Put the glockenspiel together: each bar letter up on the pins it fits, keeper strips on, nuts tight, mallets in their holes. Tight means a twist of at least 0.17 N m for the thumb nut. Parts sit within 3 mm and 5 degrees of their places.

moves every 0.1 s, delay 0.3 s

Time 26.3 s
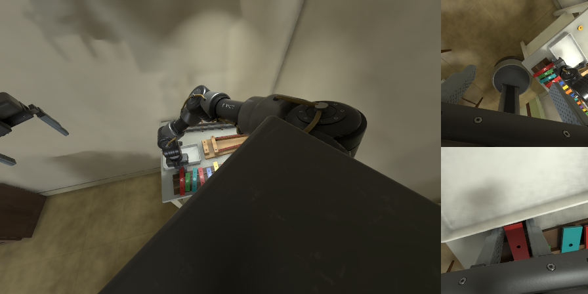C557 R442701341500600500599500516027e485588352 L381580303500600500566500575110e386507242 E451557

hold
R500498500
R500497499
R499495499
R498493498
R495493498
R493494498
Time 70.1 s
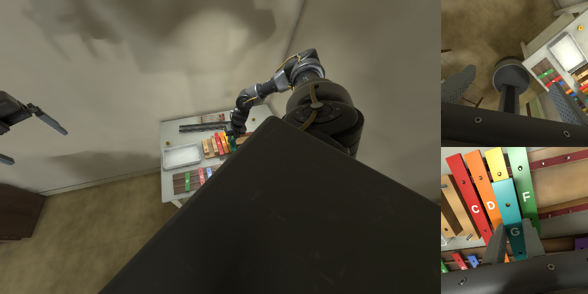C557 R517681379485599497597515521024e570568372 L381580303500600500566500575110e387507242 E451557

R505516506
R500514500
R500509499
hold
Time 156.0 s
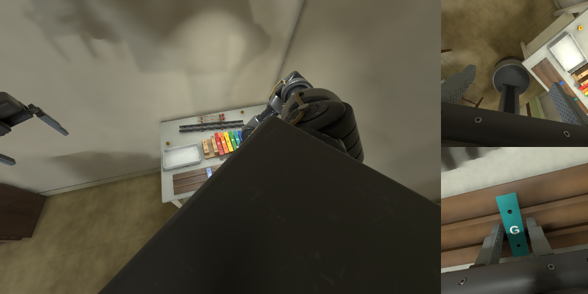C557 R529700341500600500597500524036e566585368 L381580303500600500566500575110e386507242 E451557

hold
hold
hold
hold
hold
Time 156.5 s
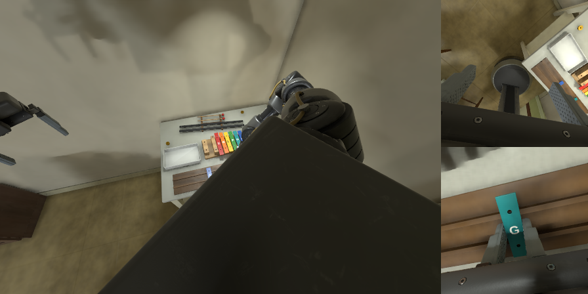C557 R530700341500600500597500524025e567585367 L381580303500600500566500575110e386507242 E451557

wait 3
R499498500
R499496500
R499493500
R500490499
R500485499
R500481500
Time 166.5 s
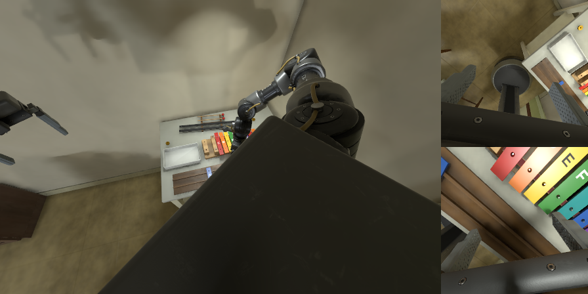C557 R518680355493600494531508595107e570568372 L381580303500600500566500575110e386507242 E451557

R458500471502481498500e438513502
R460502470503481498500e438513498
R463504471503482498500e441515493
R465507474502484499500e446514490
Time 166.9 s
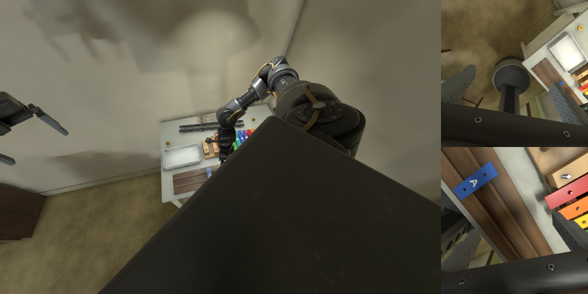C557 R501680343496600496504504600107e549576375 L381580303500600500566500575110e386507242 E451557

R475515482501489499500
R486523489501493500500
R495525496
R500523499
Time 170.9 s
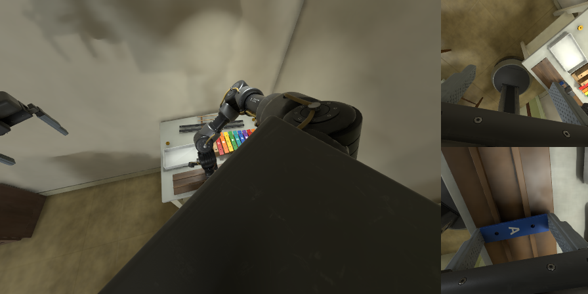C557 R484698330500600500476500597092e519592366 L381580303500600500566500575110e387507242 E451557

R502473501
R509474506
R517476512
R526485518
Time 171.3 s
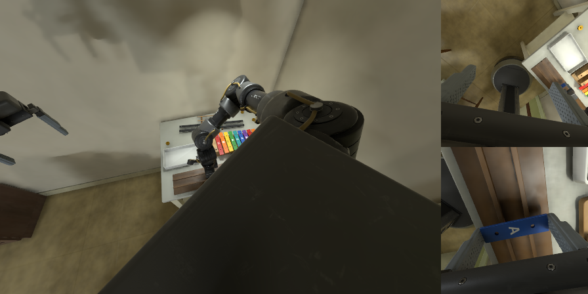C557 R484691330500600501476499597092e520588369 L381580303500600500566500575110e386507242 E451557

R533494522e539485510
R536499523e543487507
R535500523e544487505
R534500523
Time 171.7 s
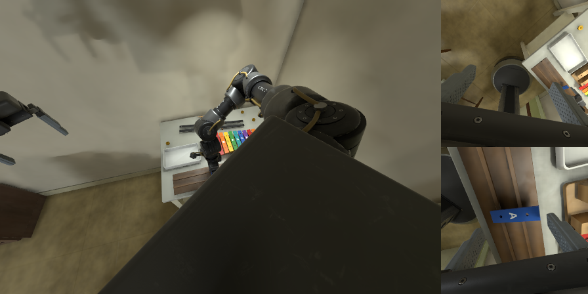C557 R491681334500600501476499597093e528581373 L381580303500600500566500575110e387507242 E451557

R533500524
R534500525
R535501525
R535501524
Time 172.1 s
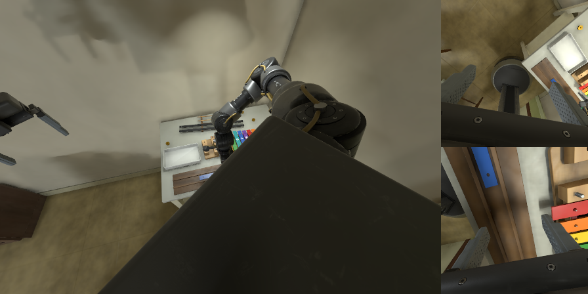C557 R505682344500600500476500597078e545576375 L381580303500600500566500575110e386507242 E451557

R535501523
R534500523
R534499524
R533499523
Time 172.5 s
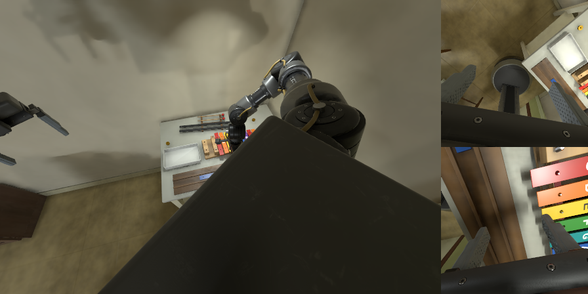C557 R519682354500600500476500597078e562571374 L381580303500600500566500575110e386507242 E451557

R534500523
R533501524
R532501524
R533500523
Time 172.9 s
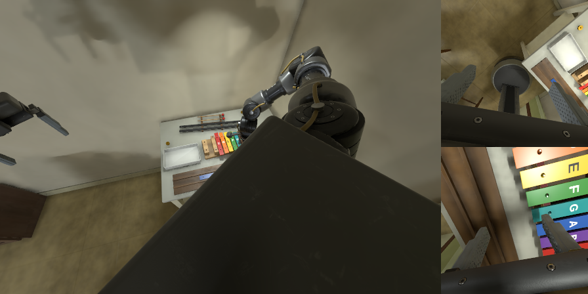C557 R533682364500600500476500597078e575566370 L381580303500600500566500575110e386507242 E451557

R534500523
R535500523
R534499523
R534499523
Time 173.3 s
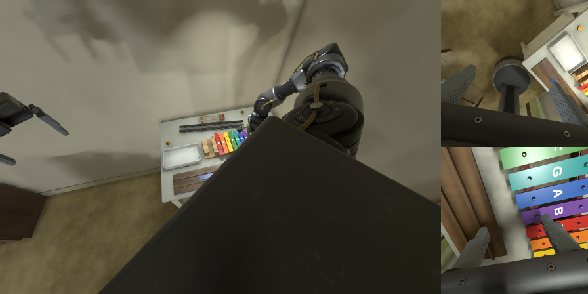C557 R547682374500600500476500597078e583563367 L381580303500600500566500575110e386507242 E451557

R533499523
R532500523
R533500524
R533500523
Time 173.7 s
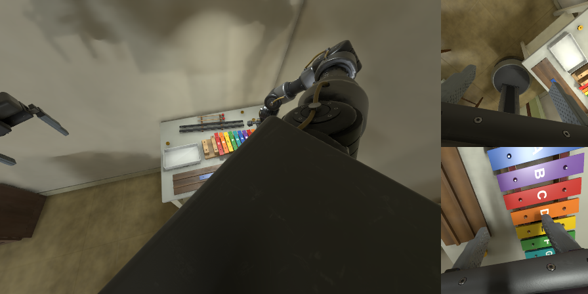C557 R561682383500600500476500597078e589560364 L381580303500600500566500575110e386507242 E451557

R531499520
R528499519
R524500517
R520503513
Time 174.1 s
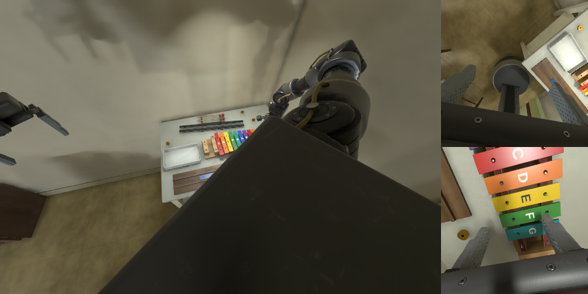C557 R574682393500600500476500597078e590560363 L381580303500600500566500575110e386507242 E451557

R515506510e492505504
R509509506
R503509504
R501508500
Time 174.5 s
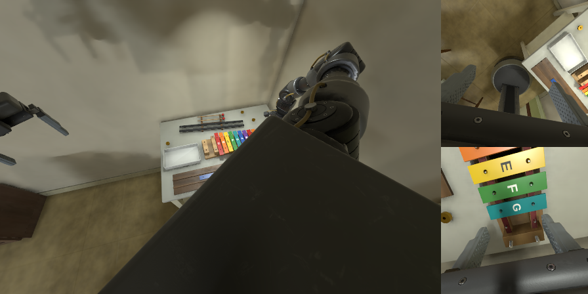C557 R584682399500600500476500597078e590561363 L381580303500600500566500575110e386507242 E451557

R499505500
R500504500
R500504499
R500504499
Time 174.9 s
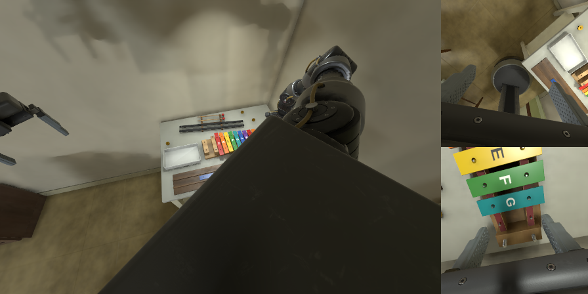C557 R587686402500600500476500597078e586564365 L381580303500600500566500575110e386507242 E451557

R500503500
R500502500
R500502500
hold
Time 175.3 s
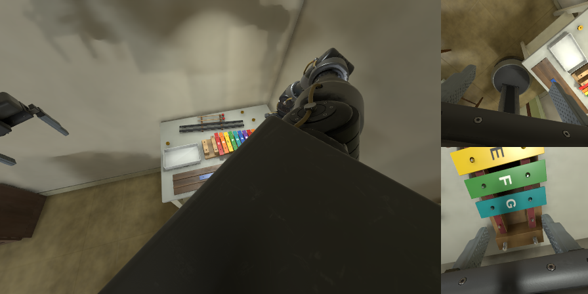C557 R587688402500600500476500597078e586566365 L381580303500600500566500575110e386507242 E451557

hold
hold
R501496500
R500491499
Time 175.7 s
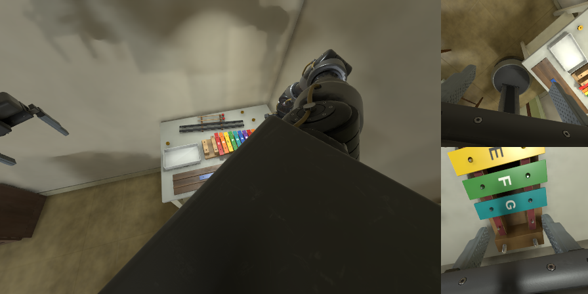C557 R587689402500600500476500597078e585566365 L381580303500600500566500575110e386507242 E451557

R494484496499502501500
R486481491498504503529
R473485484497508506500
R460492477497511508500
R452497474496513510500
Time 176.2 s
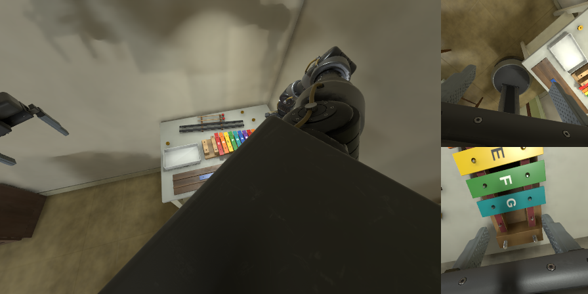C557 R587686401500600500477500597078e587563364 L381580303500600500566500575110e386507242 E451557

R450499473495514510500
R451499473495514510500
R450497472495514511500
R452497472495514511500
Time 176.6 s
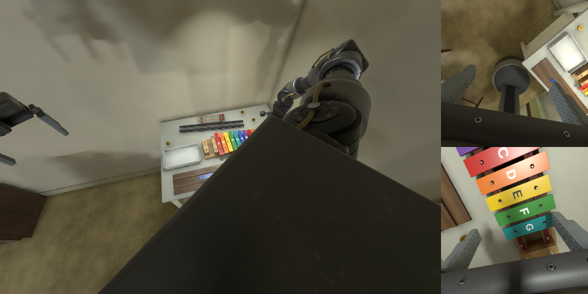C557 R572681393489599497491502600107e591559363 L381580303500600500566500575110e386507242 E451557

R452497472495514511500
R452498472495514511500
R452497473495514511500
R452497472495515510500
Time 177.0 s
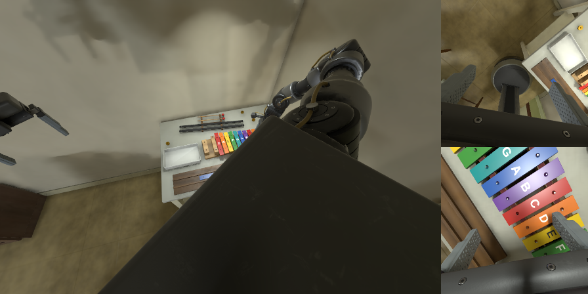C557 R552681382474596494510509599107e592559362 L381580303500600500566500575110e386507242 E451557

R456497473495516510500
R461499476494517509500e490509505
R467500481494517508500
R474500487493517507500
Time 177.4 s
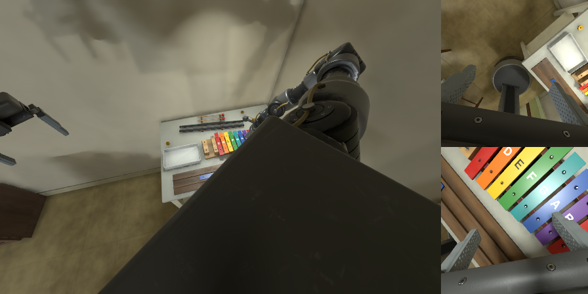C557 R532680371459591494529519594107e590562363 L381580303500600500566500575110e386507242 E451557

R483501490492518506500
R486500492492518505500
R487500493492517505500
R488500494492518504500
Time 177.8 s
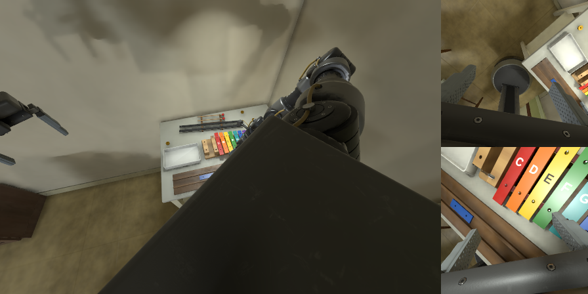C557 R518679363448585498548531582107e586565365 L381580303500600500566500575110e386507242 E451557

R489500493492518504500
R488500493492518504500
R488501493492518504500
R488501494492518505500
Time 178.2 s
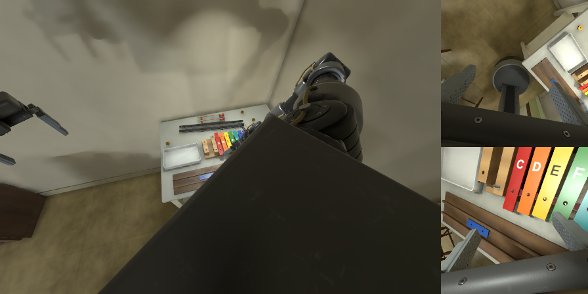C557 R512679360442582502564544563107e585569365 L381580303500600500566500575110e386507242 E451557

R488500494492518505500
R489501493492518504500
R489501493492517504500
R489501493492518504500
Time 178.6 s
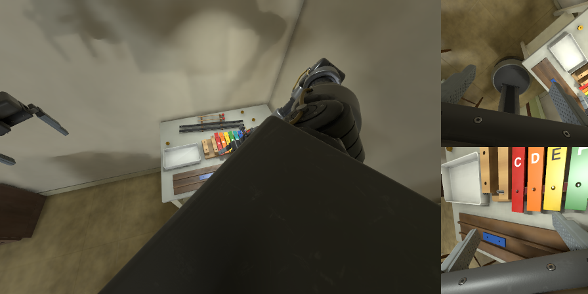C557 R507680357439579508575554539107e583573364 L381580303500600500566500575110e386507242 E451557

R489500494492518504500
R489500494492518504500e491511500
R489500494492518505500
R489500494492518505500
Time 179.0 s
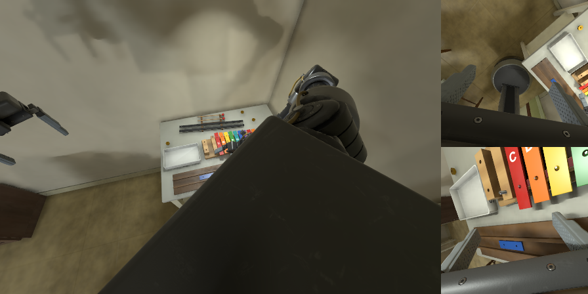C557 R503680354437576515578562512107e581578364 L381580303500600500566500575110e386507242 E451557

R489500494492518504500
R489500494492517504500
R489500494492517504500
R490501494492518504500
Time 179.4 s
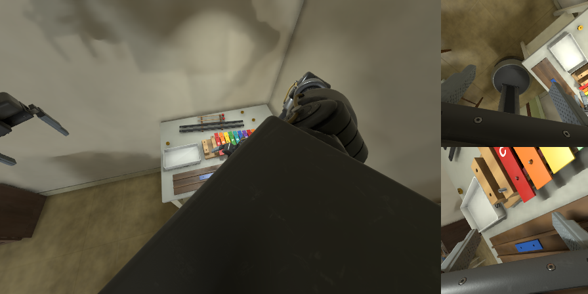C557 R498681352437574522573566485107e578583363 L381580303500600500566500575110e386507242 E451557

R490501494492518504500
R490501494492518505500
R490501494492518506500
R492502494493518506500
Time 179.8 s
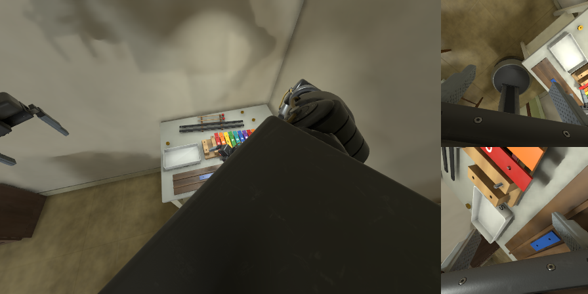C557 R494681350440574529562567459107e575589362 L381580303500600500566500575110e386507242 E451557

R493501494493518507500e491520491
R495500494494517508500e492521490
R495500494495517508500e493522487
R496501494495518508500
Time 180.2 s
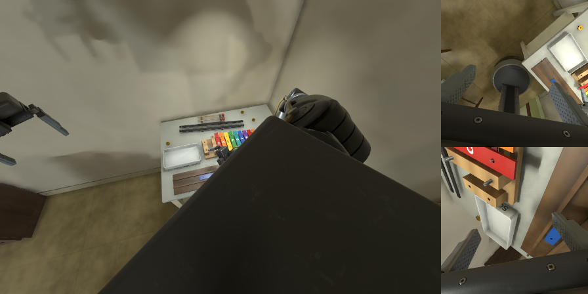C557 R490681347442573536543565438107e572597359 L381580303500600500566500575110e386507242 E451557

R496501495495518509500
R496501494494517509500
R495500494494517509500
R495501495495518508500e496525475
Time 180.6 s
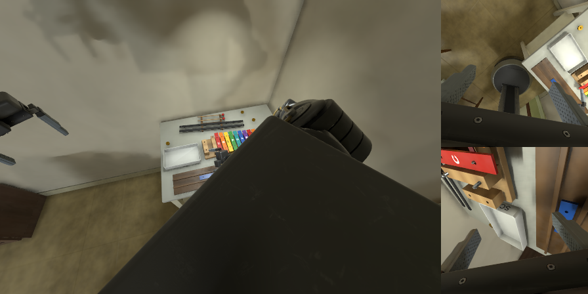C557 R488681345444570544519563424107e569605354 L381580303500600500566500575110e386507242 E451557

R496501495495518508500e501528468
R497501495495517508500e506527465
R498501494495517508500e506525463
R497501494495518509500e504524459
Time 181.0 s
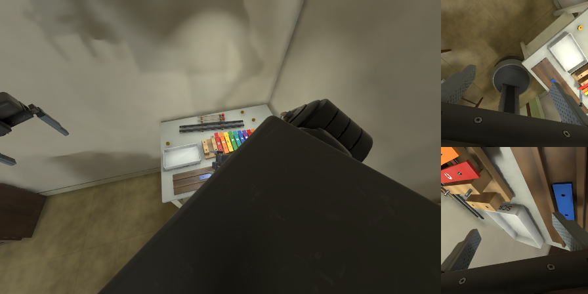C557 R486682343447568551495557418107e567615345 L381580303500600500566500575110e386507242 E451557

R496501494495518509500e502523457
R496501494494518509500e500523455
R497501494495517508500e499521455
R497501493495517508500e496519452
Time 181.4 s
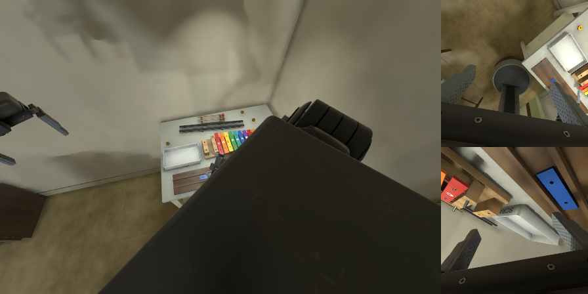C557 R485682340453566559465547419107e569625330 L381580303500600500566500575110e386507242 E451557

R497501493495518508500e493517450
R496500493495517509500e491515450
R495501493494518509500e488513448
R496501493494517509500e485511449
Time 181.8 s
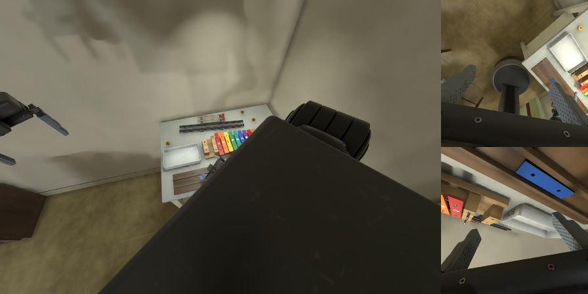C557 R484683338461566564440535428107e568634312 L381580303500600500566500575110e386507242 E451557

R497501493495517508500e483508450
R497501493495517508500e480505450
R496501493495518508500e477502451
R496503493495517509500e476500456
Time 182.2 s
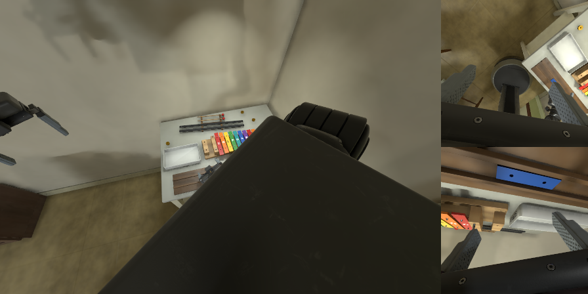C557 R482683335469567567420520443107e564639291 L381580303500600500566500575110e386507242 E451557

R497506494495516508500e478499465
R498515496496511505500e486499482
R498522497498507503500
R500521499499503502500
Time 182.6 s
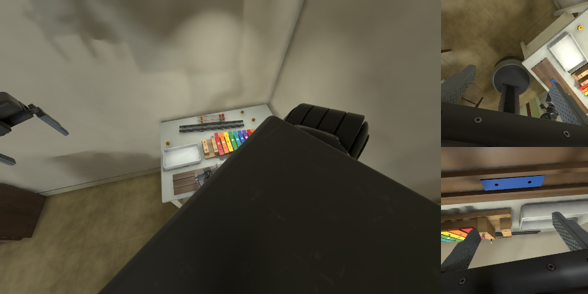C557 R480684333478569569407506464107e555640271 L381580303500600500566500575110e386507242 E451557

R501514500
hold
R500502499
hold
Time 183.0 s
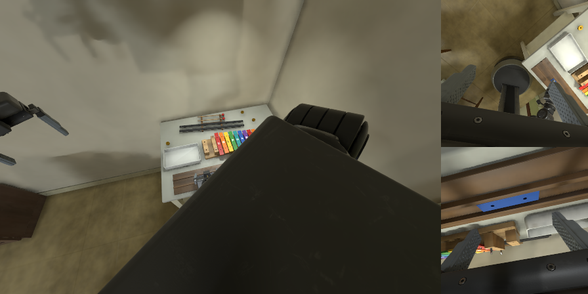C557 R480691331483571568403500475107e551640267 L381580303500600500566500575110e386507242 E451557

hold
hold
R500501500
R500502500
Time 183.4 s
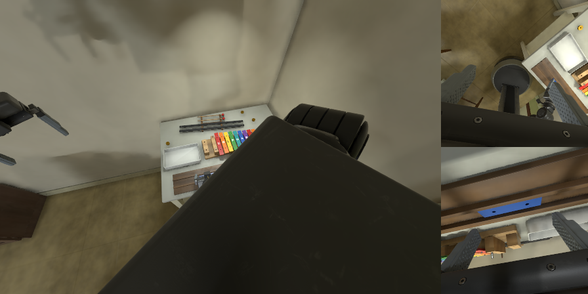C557 R480693331482571568403500475107e551640267 L381580303500600500566500575110e386507242 E451557

R501504500
R501506500
R501509500
R500511500
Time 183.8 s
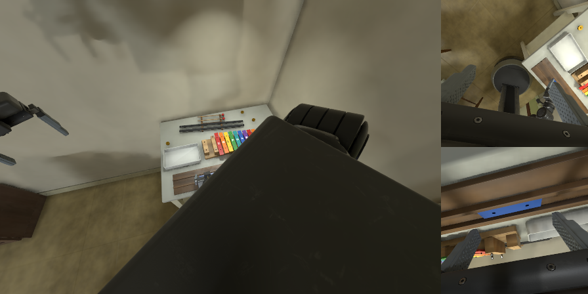C557 R480694331482571568403500475107e551640267 L381580303500600500566500575110e386507242 E451557

R500510500
R500508500501500500500
R500505500
R500503500
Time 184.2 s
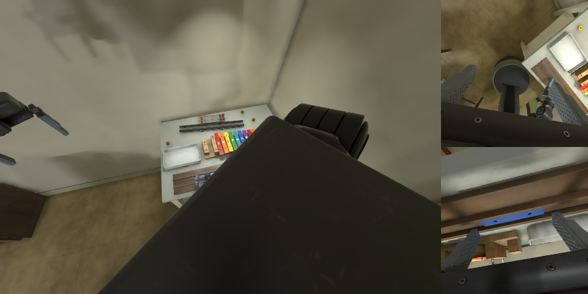C557 R480698331482571568403500475107e552640268 L381580303500600500566500575110e386507242 E451557

hold
hold
hold
hold
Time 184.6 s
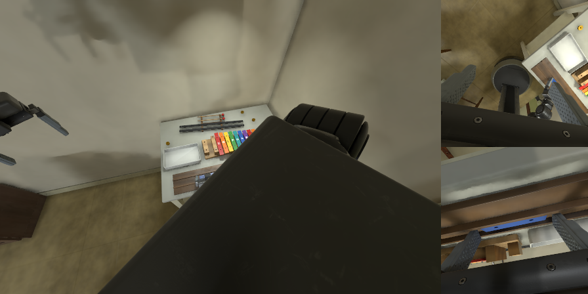C557 R480699331482570569403500475107e551640268 L381580303500600500566500575110e386507242 E451557

R501501500499500500495
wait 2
R500501500500500500495
hold
R500501500500500500495
hold
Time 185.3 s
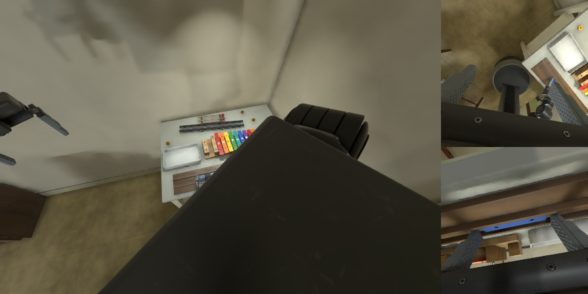C557 R480699331482571569403500475102e551640268 L381580303500600500566500575110e386507242 E451557

R500501500500500500495
hold
hold
hold
